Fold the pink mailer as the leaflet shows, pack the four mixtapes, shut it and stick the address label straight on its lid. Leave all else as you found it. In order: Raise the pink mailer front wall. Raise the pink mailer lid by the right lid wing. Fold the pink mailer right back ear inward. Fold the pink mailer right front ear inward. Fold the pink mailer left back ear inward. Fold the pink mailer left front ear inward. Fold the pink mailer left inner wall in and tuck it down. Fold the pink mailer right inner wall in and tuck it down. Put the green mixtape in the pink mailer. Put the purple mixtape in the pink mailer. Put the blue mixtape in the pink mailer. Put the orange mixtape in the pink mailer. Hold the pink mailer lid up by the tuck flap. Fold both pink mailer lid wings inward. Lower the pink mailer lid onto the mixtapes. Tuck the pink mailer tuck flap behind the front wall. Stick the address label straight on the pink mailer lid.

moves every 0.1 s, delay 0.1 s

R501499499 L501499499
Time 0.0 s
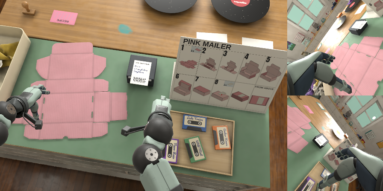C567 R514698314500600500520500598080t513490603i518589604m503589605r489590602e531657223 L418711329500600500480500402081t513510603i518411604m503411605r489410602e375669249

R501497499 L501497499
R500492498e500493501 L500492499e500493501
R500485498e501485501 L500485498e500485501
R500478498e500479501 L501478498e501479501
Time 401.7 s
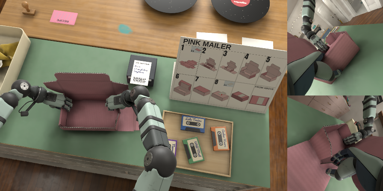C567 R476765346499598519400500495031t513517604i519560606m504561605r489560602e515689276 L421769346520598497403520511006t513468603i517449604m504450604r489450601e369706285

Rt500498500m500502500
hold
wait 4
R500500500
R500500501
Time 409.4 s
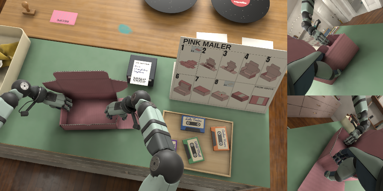C567 R477758334500600497401500514040t513513604i517566605m503565605r489566602e520680271 L421769346520598497403520511005t513468604i518449606m503451604r489451601e369706285

R486466495503496500500
R479472495501497500500
R475481494500498500500
R477487495500498500500
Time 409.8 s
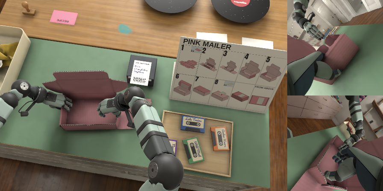C567 R469747332500600499400500509040t513513604i517566605m503565605r489566602e517673268 L421769346520598497403520510005t513468604i518449606m503451604r489451601e369706285

R486493496
R495497498
hold
hold
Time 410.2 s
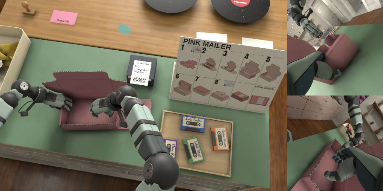C567 R466745332500600499400500508040t513513604i517566605m503565605r489566602e515672268 L421769346520598497403520511005t513468604i518449606m503451604r489451601e369706285

hold
Rt500498501i500503501m500496499r500499500
Rt500490501i499511501m501483490r501490497
Rt500482500i497518500m501473473r502472480
Rt500480499i496519498m501477465r502470464
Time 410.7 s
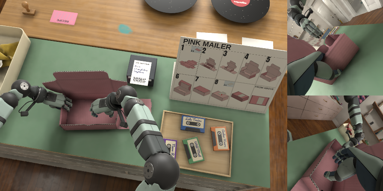C567 R466745332500600499400500508043t513508605i517573606m504554599r489559600e515673269 L421769346520598497403520511005t513468604i518449606m503451604r489451601e369706285

Rt500485498m501488472r504481460
Rm501497486r502496476
Rm501498494r499501490
Rm500500496r500500495
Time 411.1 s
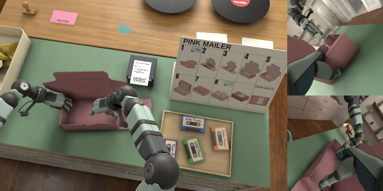C567 R466745332500600499400500508060t513490603i513588604m505536566r492534559e515673269 L421769346520598497403520510005t513468604i518449606m503451604r489451601e369706285

R498499498m500501496 Lt500490496i500505498m500505498
R489501497500499502500m500501498r500499498
R477502496501498504500
R465503495501497505500
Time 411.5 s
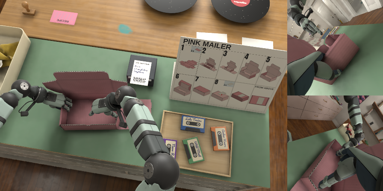C567 R461746331497600500400497507061t513489603i513589604m505537563r492534556e514673269 L421769346520598497403520510005t513468604i518450605m503451604r489451601e369706285

R457504493500497506500e490513512
R453504493500497506500
R452505494500498505500
R451507495501499503500
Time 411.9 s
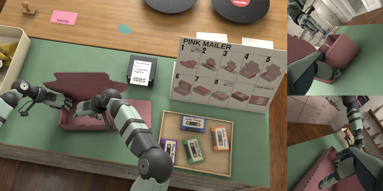C567 R444747329490599499401490503061t513489603i513589604m505537563r492534556e508678274 L421769346520598497403520510005t513468604i518450605m503451604r489451601e369706285

R454510496
R468514498
R486517499500500501500
R497518500
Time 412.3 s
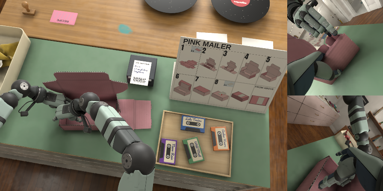C567 R428753328488599500401488502061t513489603i513589604m505537563r492534556e500682278 L420769346520598497403520511005t513468604i518450605m503451604r489451601e369706285

R500518499
R500511499
hold
R500499499
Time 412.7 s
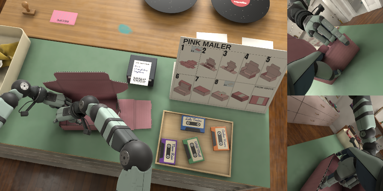C567 R427759329487599500401487502061t513489603i513589604m505537563r492534556e499685279 L421769346520598497403520511005t513468604i518450605m503451604r489451601e369706285

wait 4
R501499499
hold
hold
hold
